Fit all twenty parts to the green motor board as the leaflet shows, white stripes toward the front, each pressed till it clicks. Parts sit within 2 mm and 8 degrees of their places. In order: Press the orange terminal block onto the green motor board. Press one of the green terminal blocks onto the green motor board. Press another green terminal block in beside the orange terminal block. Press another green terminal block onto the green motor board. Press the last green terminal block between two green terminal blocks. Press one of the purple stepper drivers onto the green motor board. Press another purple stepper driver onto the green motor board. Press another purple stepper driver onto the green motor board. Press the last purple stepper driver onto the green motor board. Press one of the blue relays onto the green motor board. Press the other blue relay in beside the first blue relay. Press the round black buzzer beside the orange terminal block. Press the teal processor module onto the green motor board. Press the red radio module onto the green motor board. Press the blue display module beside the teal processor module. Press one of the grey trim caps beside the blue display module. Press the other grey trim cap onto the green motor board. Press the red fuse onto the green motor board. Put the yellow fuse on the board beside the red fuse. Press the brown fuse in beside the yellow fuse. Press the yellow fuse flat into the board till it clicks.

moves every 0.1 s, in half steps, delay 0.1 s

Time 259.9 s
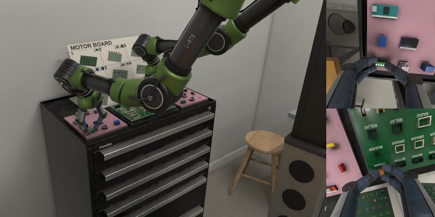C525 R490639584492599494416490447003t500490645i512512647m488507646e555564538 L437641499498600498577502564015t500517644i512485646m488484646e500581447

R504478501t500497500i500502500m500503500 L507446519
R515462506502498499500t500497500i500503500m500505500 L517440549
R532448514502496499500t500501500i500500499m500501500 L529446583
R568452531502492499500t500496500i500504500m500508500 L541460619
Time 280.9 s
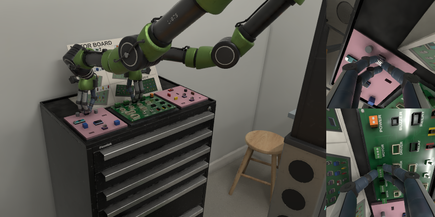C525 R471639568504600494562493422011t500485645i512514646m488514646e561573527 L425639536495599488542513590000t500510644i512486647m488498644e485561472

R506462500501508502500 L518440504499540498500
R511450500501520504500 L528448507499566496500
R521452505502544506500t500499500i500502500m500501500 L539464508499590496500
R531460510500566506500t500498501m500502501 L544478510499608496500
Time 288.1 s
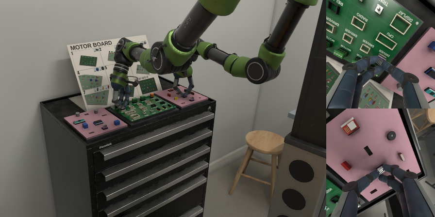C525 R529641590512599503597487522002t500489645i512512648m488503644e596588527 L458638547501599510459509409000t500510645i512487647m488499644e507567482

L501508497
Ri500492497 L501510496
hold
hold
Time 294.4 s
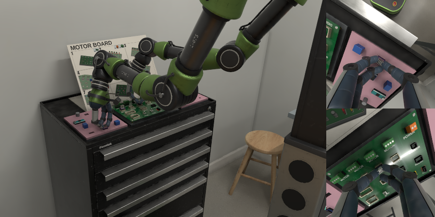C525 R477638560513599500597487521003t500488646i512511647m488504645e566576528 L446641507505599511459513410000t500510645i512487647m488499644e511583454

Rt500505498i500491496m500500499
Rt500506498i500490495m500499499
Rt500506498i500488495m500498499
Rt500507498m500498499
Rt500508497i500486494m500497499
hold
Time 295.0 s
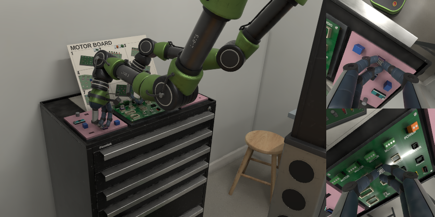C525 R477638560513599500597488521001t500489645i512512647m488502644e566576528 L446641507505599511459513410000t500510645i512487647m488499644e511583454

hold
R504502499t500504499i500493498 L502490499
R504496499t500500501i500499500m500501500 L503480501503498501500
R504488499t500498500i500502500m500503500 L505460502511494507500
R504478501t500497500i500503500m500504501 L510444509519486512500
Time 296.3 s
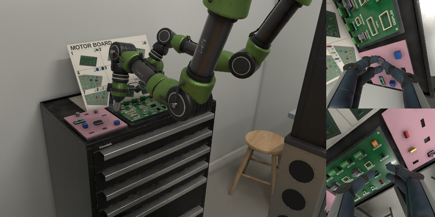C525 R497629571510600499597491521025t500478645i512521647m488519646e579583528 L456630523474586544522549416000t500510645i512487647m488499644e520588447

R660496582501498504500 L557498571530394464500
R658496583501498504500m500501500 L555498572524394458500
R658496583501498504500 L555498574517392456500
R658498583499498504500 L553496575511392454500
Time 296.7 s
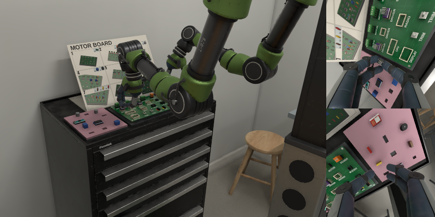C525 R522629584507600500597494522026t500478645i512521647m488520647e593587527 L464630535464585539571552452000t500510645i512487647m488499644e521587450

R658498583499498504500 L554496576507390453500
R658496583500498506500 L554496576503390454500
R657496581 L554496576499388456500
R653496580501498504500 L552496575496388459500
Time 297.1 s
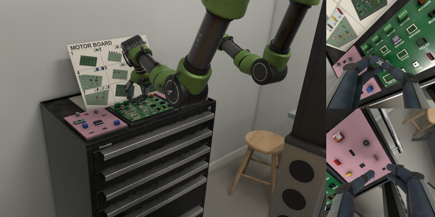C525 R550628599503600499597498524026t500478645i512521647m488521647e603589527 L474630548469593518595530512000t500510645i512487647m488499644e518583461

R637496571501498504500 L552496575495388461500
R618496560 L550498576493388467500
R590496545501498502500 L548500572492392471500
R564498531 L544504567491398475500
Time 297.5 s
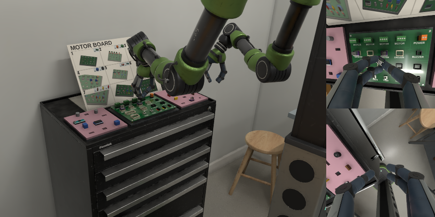C525 R569628609500600500597500524026t500478645i512521647m488521647e607588531 L482630560482598498575515564000t500510645i512487647m488499644e516577471

R536498517 L539512556493414481500t500493497i500515493
L528522543495432485500
R506498500 L519530525497456491500
L508532512
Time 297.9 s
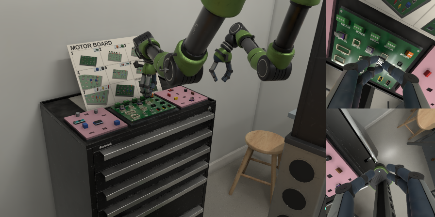C525 R574628612500600500597500525026t500478645i512521647m488521647e608588532 L487632567493599489547513588000t500511645i512488647m488499644e516574477

L505524502
hold
L501504497
hold
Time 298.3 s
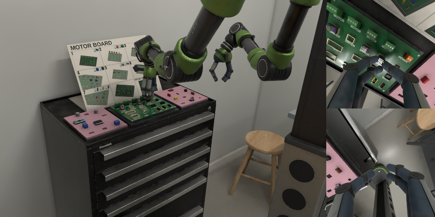C525 R574628612500600500597500525026t500478645i512521647m488521647e608588533 L488636568495599488541513590000t500511645i512488647m488499644e516573479

hold
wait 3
R498496494 L498498494
hold
L498498494
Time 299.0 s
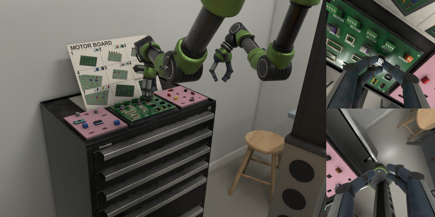C525 R574628612500600500597500525026t500478645i512521647m488521647e608588533 L488636568495599488541513590000t500511645i512488647m488499644e516573478

hold
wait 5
L499498496501500497500
L499498496502500493500
hold
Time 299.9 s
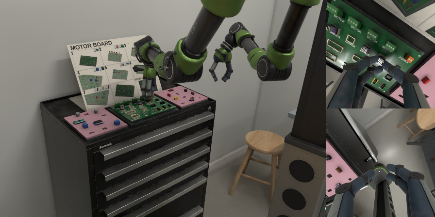C525 R574628611500600500597500525026t500478645i512521647m488521647e608588532 L487636568495599489541512590000t500511645i512488647m488499644e516573478

L499500496502498495500
L499502496
L499504496
L501506497
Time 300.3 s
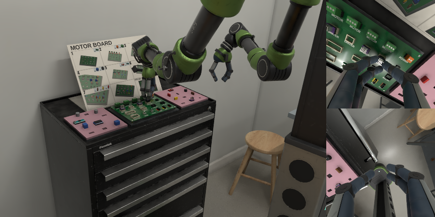C525 R574628611500600500597500525026t500478645i512521647m488521647e608588532 L487637568498599490541510591000t500511645i512488647m488499644e515573478

L501508497
hold
hold
hold
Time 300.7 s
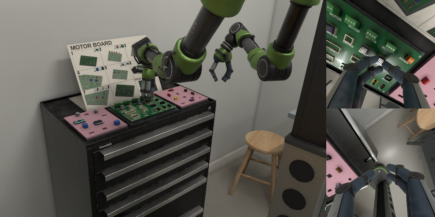C525 R574628611500600500597500525026t500478645i512521647m488521647e608588532 L487638568498599490540510591000t500511645i512488647m488499644e515573478

hold
L501502496
L501504496
L501508496
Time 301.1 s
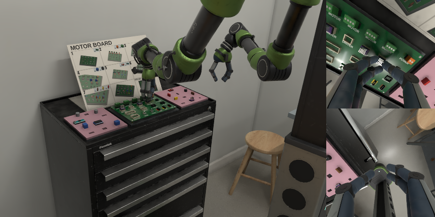C525 R574628611500600500597500525026t500478645i512521647m488521647e608588532 L487638568498599490540510591000t500511645i512488647m488499644e515573478

L501508496
L501508496
hold
hold
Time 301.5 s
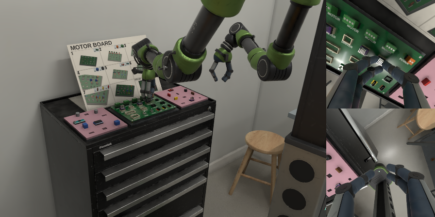C525 R574628611500600500597500525026t500478645i512521647m488521647e608588532 L487638568498599490540510591000t500511645i512488647m488499644e515573478

L501502496t500495498i500512495
L501498496t500498500i500504499
L501490496t500501500i500499500m500499500
L501480496t500502500i500498500m500497500
L508466497t500503500i500496500m500496501
R501498496 L522454501t500499500i500500499m500499500
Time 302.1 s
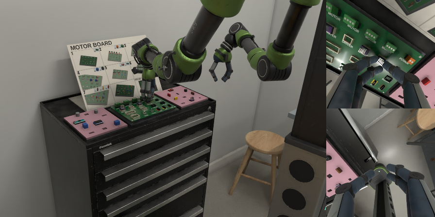C525 R574628612500600500597500525026t500478645i512521647m488521647e608588532 L487638568498599490540510591003t500513645i512486647m488499644e515573478

L552456509t500504500i500496500m500491501
L582464518499502503500i500498500m500489502
L617476527t500504500m500489502
L641486534499500503500
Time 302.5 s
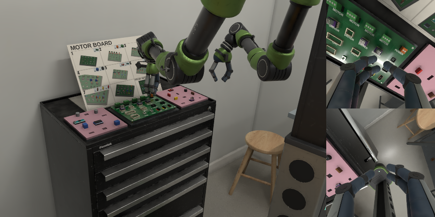C525 R574628611500600500597500525026t500478645i512521647m488521647e608588532 L493631569498599490541510591011t500516645i512483647m488491645e518574478

L655492537499500503500t500501500m500496501
L659496538499500503500t500501500
L652500534
L640504530501500502500m500499500
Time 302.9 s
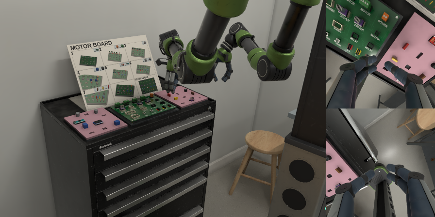C525 R574628612500600500597500525026t500478645i512521647m488521647e608588532 L516630575496599489541512591017t500518645i512483647m488484646e528574480

L614510524501500502500
L586518517
L552524509
L527526503
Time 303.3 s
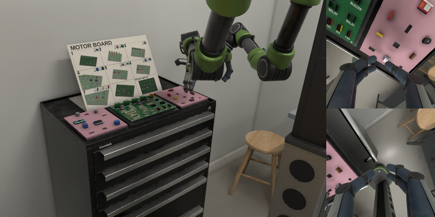C525 R574628611500600500597500525026t500478645i512521647m488521647e608588532 L536631580495599488541513590018t500518645i512483647m488483646e535572484

L510522499
hold
hold
hold
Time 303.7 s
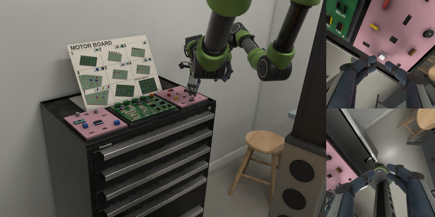C525 R574628611500600500597500525026t500478645i512521647m488521647e608588532 L539635581495599488541513590018t500518645i512483647m488483646e537571484

hold
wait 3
L499504498
L499512498
L499518498
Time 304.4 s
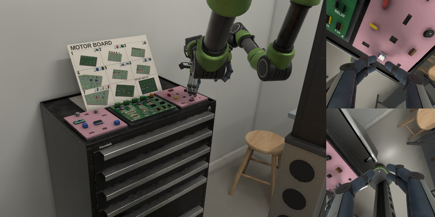C525 R574628611500600500597500525026t500478645i512521647m488521647e608588532 L539635581495599488541513591018t500518645i512483647m488483646e537571484

L499522498
L499522498
L499518498t500496500i500505500m500504500
L499514498i500506500
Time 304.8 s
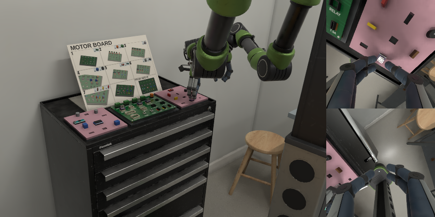C525 R574628611500600500597500525026t500478645i512521647m488521647e608588532 L539639581495599488541513591018t500518645i512483647m488483646e537571485

L499508498t500495500i500506500m500505500
Lt500495500i500506499m500505500
L501502496t500495500i500501499m500505500
L501500496t500501500m500505500
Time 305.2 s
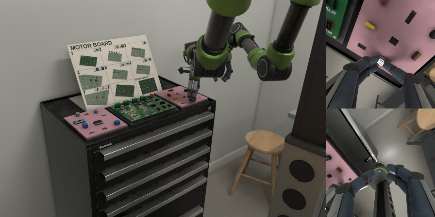C525 R574628611500600500597500525026t500478645i512521647m488521647e608588532 L539641581495599488541513591008t500513645i512488647m488488647e537570486

Lt500501500m500505500
Lt500499500m500502500
Lt500494498i500504499m500502499
Lt500490496i500506498m500504497
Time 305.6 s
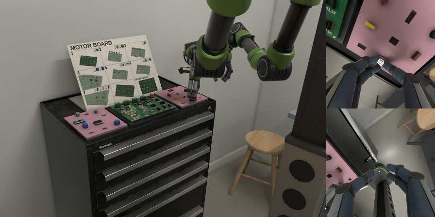C525 R574628611500600500597500525026t500478645i512521647m488521647e608588532 L539641581495599489541513591005t500513646i512487647m488494647e537571485

Lt500488495i500509497m500506497
L501498496t500490496
L501490496i500510496m500502499
L499478496i500511496
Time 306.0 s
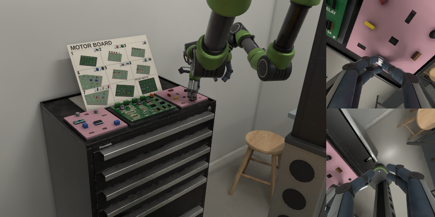C525 R574628612500600500597500525026t500478645i512521647m488521647e608588532 L539641581495599489541513591000t500510645i512487647m488498644e537571485

L496458495503506501500
L489442491503516503500
L471442485506538504500
L454450476507560508500
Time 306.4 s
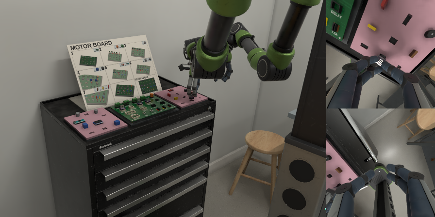C525 R574628611500600500597500525026t500478645i512521647m488521647e608588532 L538636581494599490543512589000t500510645i512487647m488498644e536572484

L436468469508582510500
L426480464509596514500
L419492462510606518500
L417496461513610519500
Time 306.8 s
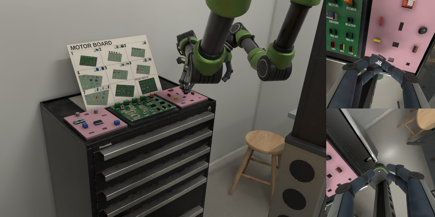C525 R574628611500600500597500525026t500478645i512521647m488521647e608588532 L529630577486599497573512568000t500510645i512487647m488498644e533574480

L415498462512612523500
L413498463511614526500
L413498463510614528500
L411500463509614531500t500492497i500512495
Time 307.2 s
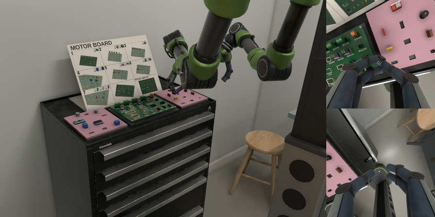C525 R574628611500600500597500525026t500478645i512521647m488521647e608588532 L514630571477596518597522508000t500510645i512487647m488498644e527578475

L410500466505612532500
L409500468502612535500
L409502468497610535500
L407502471493610536500
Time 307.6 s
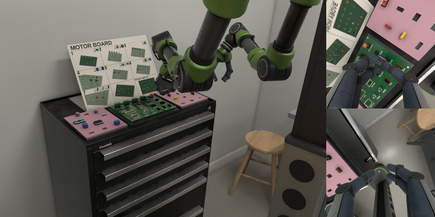C525 R574628611500600500597500525026t500478645i512521647m488521647e608588532 L499630567477590536579539453000t500510645i512487647m488498644e523578472

L407502471488610534500
L407502471481608532500
L409500468473606526500
L410498466467604520500
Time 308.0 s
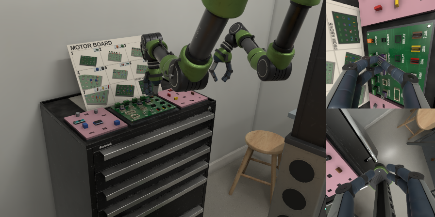C525 R574628611500600500597500525026t500478645i512521647m488521647e608588532 L484630563485589543532545417000t500510645i512487647m488498644e518576474

L417498461460600514500
L424498459456594507500
L439506460456580501500
L454514465460562495500
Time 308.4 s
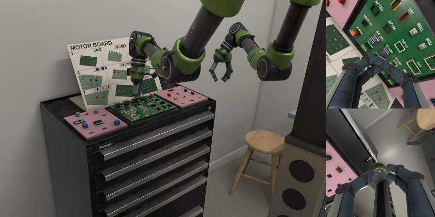C525 R574628611500600500597500525026t500478645i512521647m488521647e608588532 L473631558496595531485530406000t500510645i512487647m488498644e514572479

L472524476471538495500
L487530486482520496500
L495524491
Lt500493497i500513494
